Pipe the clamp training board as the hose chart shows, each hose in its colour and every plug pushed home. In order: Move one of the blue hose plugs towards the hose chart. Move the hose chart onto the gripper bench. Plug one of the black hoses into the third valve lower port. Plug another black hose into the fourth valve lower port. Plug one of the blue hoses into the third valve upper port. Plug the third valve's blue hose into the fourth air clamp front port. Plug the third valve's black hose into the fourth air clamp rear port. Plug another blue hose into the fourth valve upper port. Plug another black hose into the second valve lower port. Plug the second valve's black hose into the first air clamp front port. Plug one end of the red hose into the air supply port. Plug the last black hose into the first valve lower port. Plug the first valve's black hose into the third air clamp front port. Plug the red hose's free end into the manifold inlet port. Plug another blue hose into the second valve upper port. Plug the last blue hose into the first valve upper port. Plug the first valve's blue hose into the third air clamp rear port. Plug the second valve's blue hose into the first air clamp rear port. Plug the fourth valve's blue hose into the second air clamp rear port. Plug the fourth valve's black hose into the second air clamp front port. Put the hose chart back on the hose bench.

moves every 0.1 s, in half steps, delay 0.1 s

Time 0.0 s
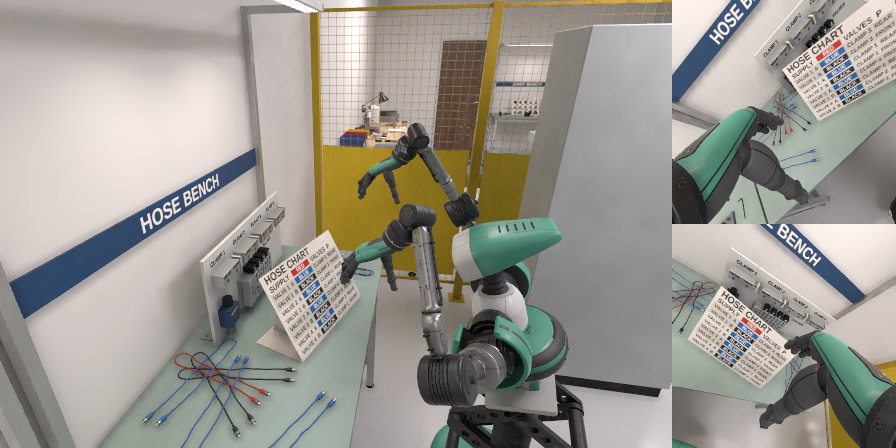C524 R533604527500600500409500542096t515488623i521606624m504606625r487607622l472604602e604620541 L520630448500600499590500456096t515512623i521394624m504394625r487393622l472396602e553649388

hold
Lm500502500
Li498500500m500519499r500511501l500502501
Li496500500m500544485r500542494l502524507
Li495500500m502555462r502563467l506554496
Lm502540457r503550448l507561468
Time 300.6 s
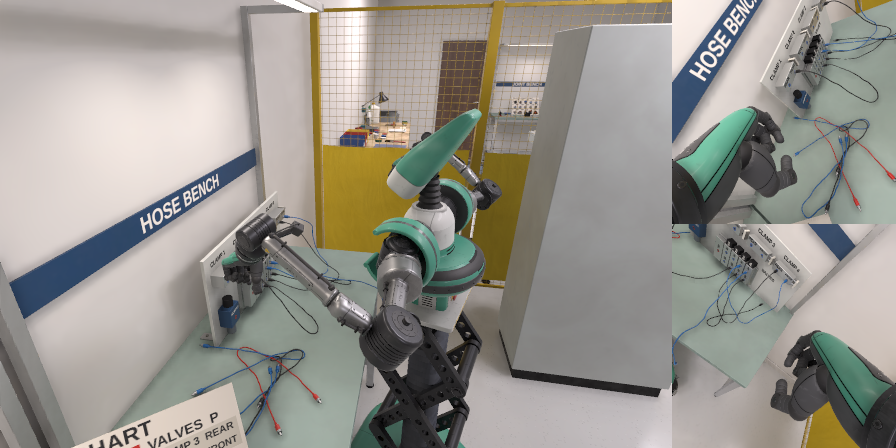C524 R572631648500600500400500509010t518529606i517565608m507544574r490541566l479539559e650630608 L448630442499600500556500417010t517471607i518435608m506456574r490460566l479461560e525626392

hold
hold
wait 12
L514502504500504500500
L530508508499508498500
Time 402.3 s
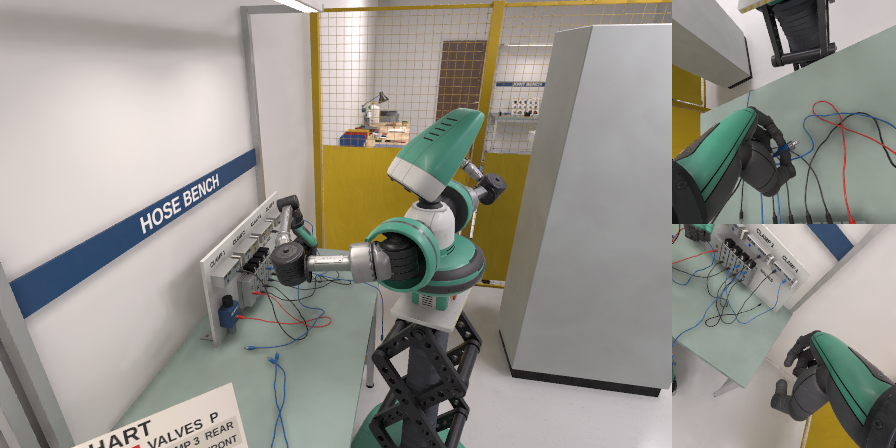C524 R571630649499600500400499509010t517529607i518565608m507544574r490541566l478539559e652623605 L466677554462593497407462503000t519464605i519444608m507455562r490457556l478458551e468634479

L472546528500552523500
L470544528501552521500
L471542526499552518500
L472542522499552518500
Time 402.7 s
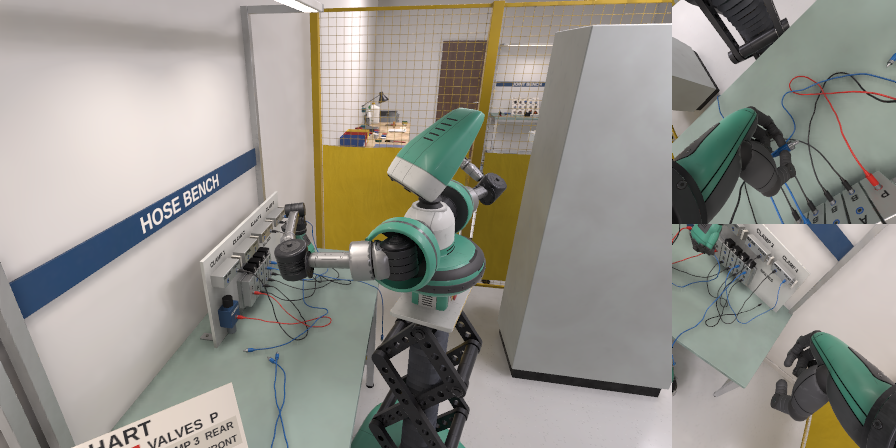C524 R571630649499600500400499509010t517529607i518565608m507544574r490541566l478539559e652623605 L460686560451586513421449535000t519464605i519444608m507455562r490457556l478458551e470635484

L472540522498552516500
L470540521498552516500
L470536519496552516500
L469534517494554515500
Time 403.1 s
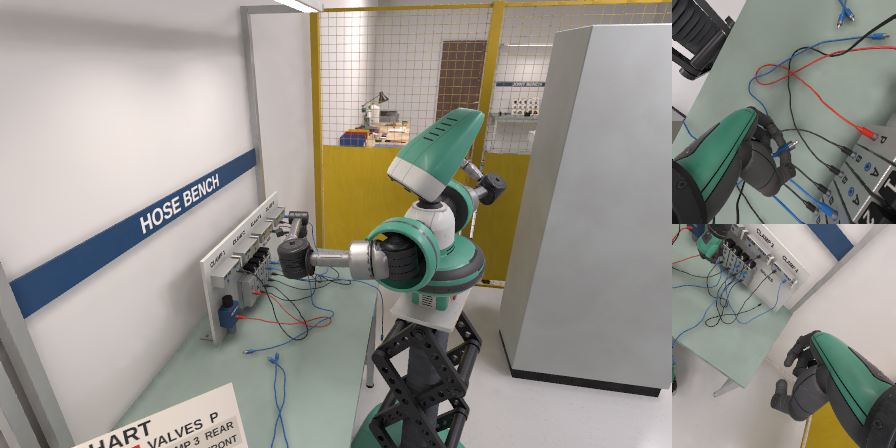C524 R571630649499600500400499509010t517529607i518565608m507544574r490541566l478539559e652623605 L454694565449581530445443561000t519464605i519444608m507455562r490457556l478458551e471635487

L465530516493554513500
L461528515492552515500
L455522513490552514500
L454518511490550514500
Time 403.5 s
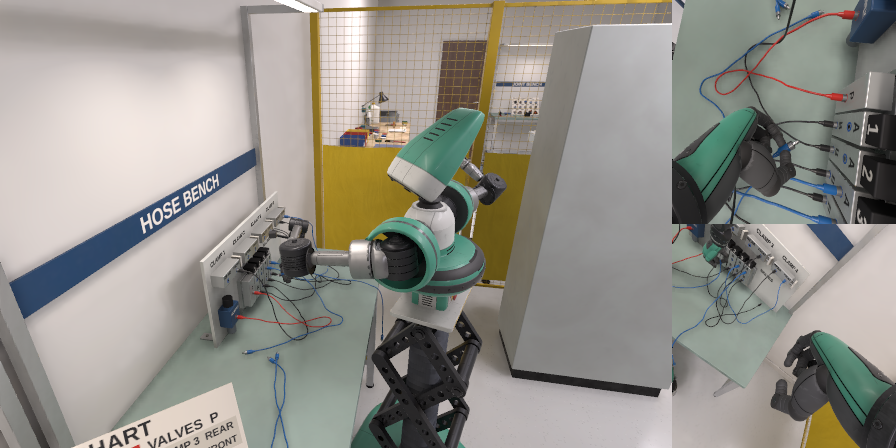C524 R571630649499600500400499509010t517529607i518565608m507544574r490541566l478539559e652623605 L446700569456578544478443579000t519464605i519444608m507455562r490457556l478458551e472635489

L455512507490544514500
L459510506491538512500t501482489i504518487
L468506504491530510500
L476504504494520507500t501484491i504516488
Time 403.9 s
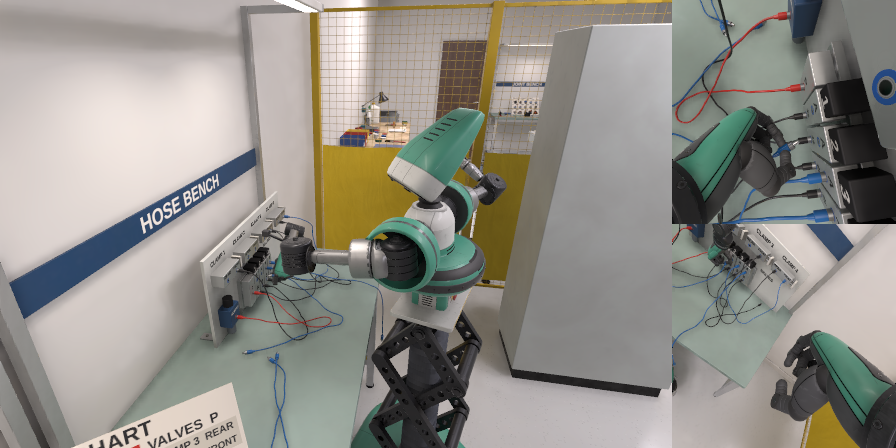C524 R571630649499600500400499509010t517529607i518565608m507544574r490541566l478539559e652623605 L437702570462578550505448585000t519464605i519444608m507455562r490457556l478458551e472635490

L487500501497512503500t500488494i503513492r500499499
Lt499493497i502509495m500500499l500499499
hold
L500500500
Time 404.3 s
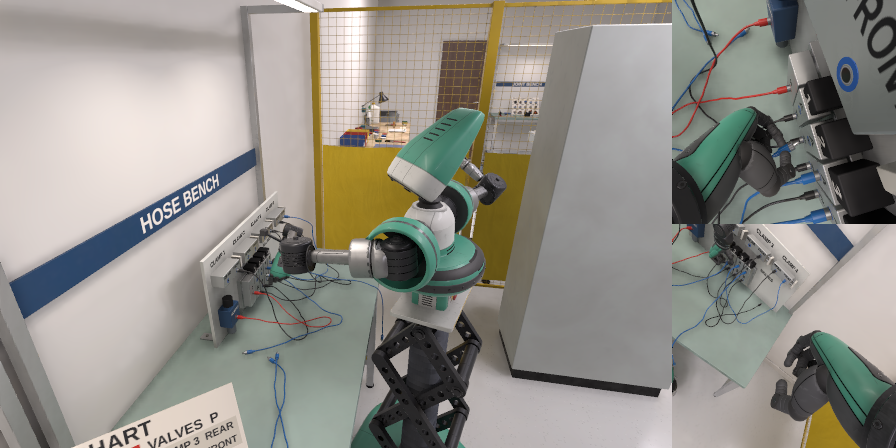C524 R571630649499600500400499509010t517529607i518565608m507544574r490541566l478539559e652623605 L436702571464578551511449586001t518465606i519444608m507455562r490456555l478457550e472634490

Lm500500501l500501501
hold
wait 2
L496498501
L491498502500498502500
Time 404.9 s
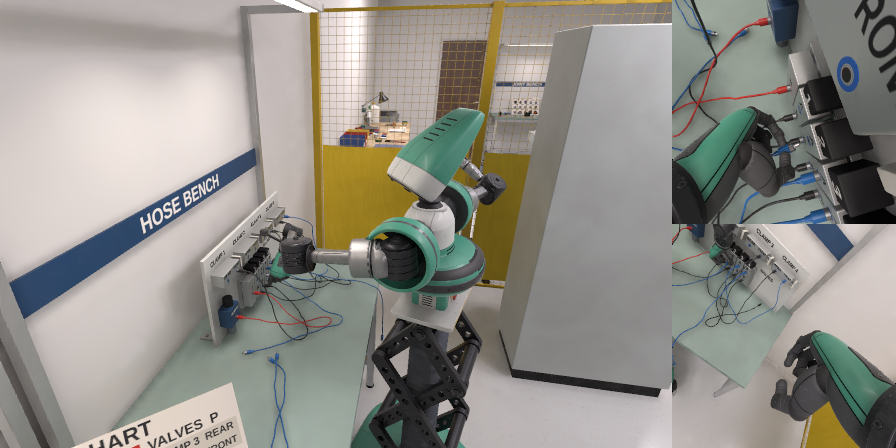C524 R571630649499600500400499509010t517529607i518565608m507544574r490541566l478539559e652623605 L436702571464578551510449586001t518465606i520444608m507455562r490456555l477458551e472634490

L487496501
L489496501
L489498501
L494500500
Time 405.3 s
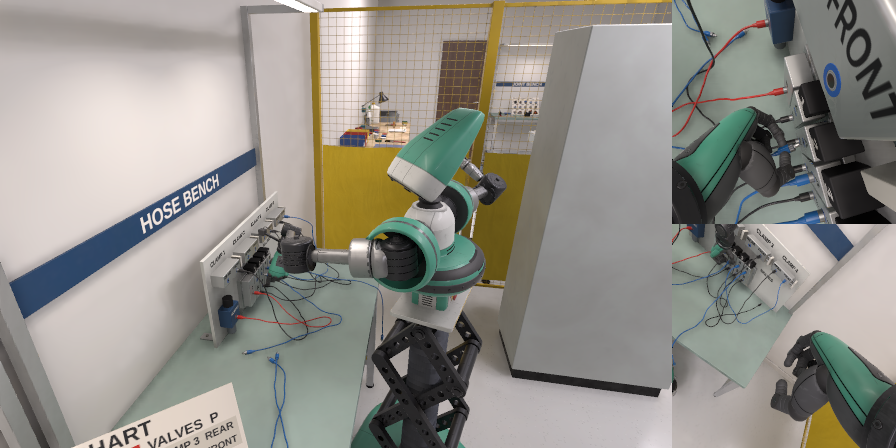C524 R571630649499600500400499509010t517529607i518565608m507544574r490541566l478539559e652623605 L433702571463578550510450586001t518465606i520444608m507455562r490456555l477458551e472634491

L494500500
L494498500
L494496499
L495492497
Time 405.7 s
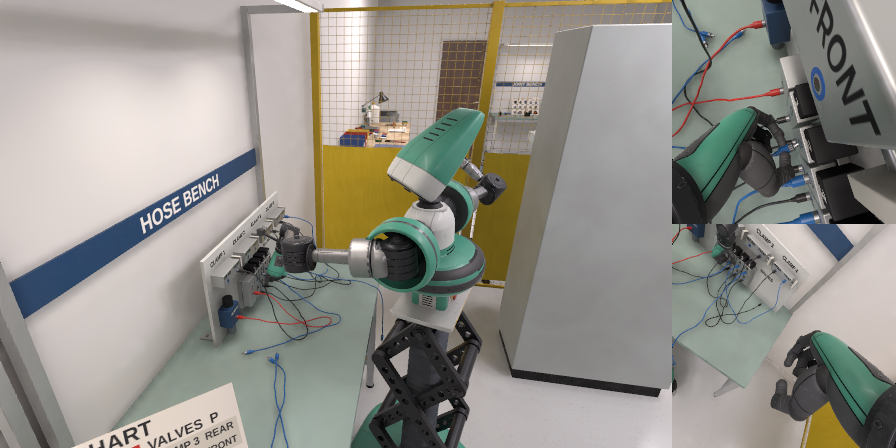C524 R571630649499600500400499509010t517529607i518565608m507544574r490541566l478539559e652623605 L432702571463578550510450586001t517465606i520444608m507455562r490456555l477458551e472634492

L495492497t502491495i501509493r500500501l501500500
L495492497t502489494i501511492
L495490495t503487493i502513491
L495490495t503485492i502515490
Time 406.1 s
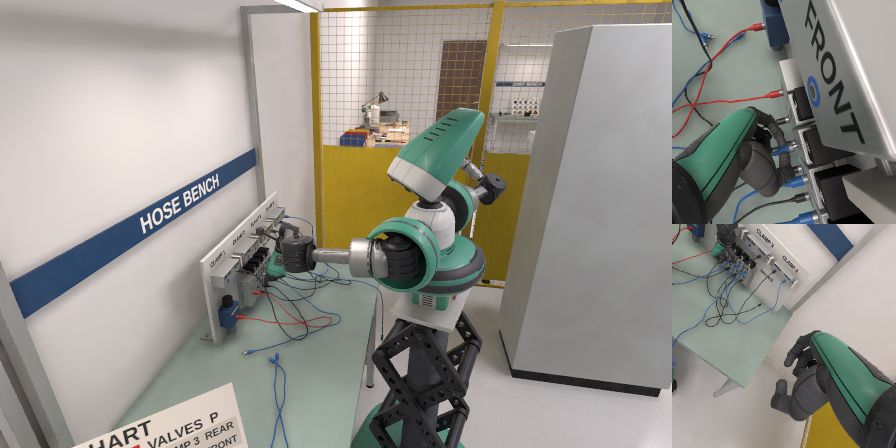C524 R571630649499600500400499509010t517529607i518565608m507544574r490541566l478539559e652623605 L432701570463578550510450586001t517465606i521444608m507455562r490457556l478458551e472634491

Lt504483490i501517488
Lt504481489i504518487
L497498497
hold
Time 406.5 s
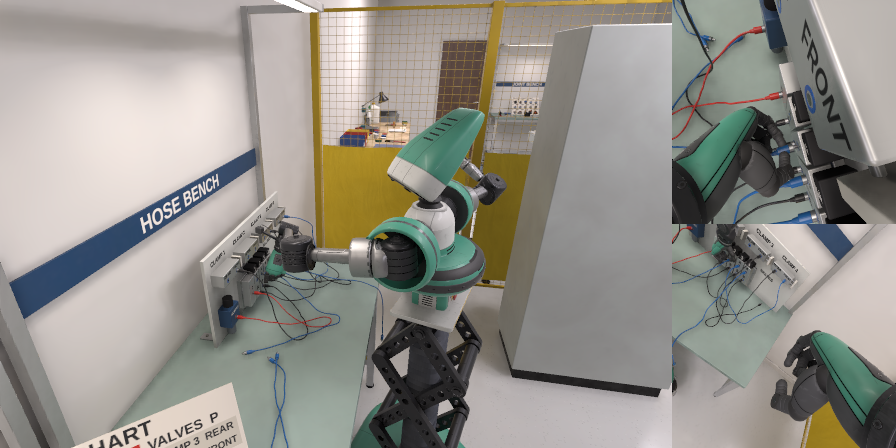C524 R571630649499600500400499509010t517529607i518565608m507544574r490541566l478539559e652623605 L432700570463578550510450586001t517465606i519444608m507455562r490456556l478458551e472633490

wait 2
L495498497
L491500496
L488500497
L486498498
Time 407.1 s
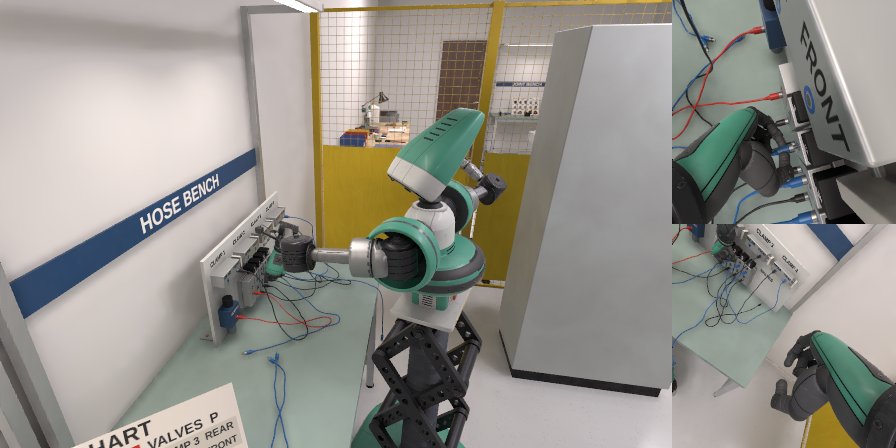C524 R572630649499600500400499509010t517529607i518565608m507544574r490541566l478539559e652623605 L431700570463578550510450586001t517465606i519444608m507455562r490456556l478458551e472633491

L484498498
L480498499
L478498498
L475500500
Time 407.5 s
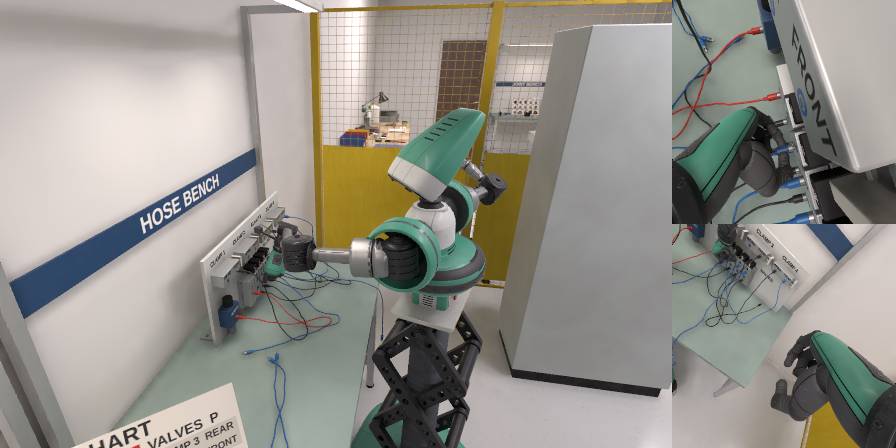C524 R572630649499600500400499509010t517529607i518565608m507544574r490541566l478539559e652623605 L430700571463578550510450586000t516465606i519444608m507455562r490456556l478458551e472633491

L477500500
L480498499
L482498497
L486498497
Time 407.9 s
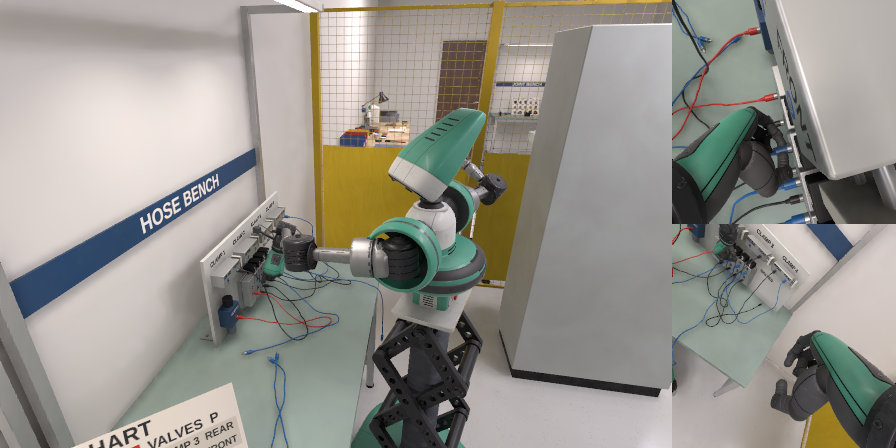C524 R572630649499600500400499509010t517529607i518565608m507544574r490541566l478539559e652623605 L429700571463578550510450586000t515465606i518443608m507455562r490456556l478458551e472634492

L493498496
L497498495
L501498496
L501498496
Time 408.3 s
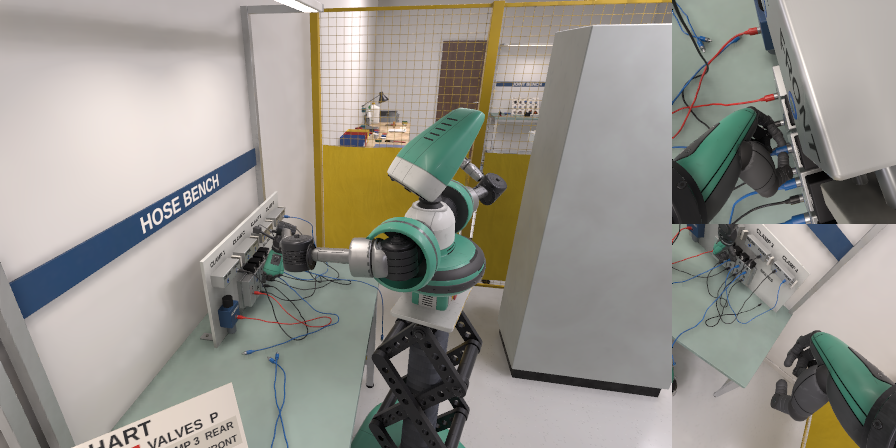C524 R571630649499600500400499509010t517529607i518565608m507544574r490541566l478539559e652623605 L429700571463578550510449586000t515465606i519444608m507455562r490456556l478458551e472633491

L501498496t504481488
hold
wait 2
Lt502490495i502510494
Lt500501500i500501500
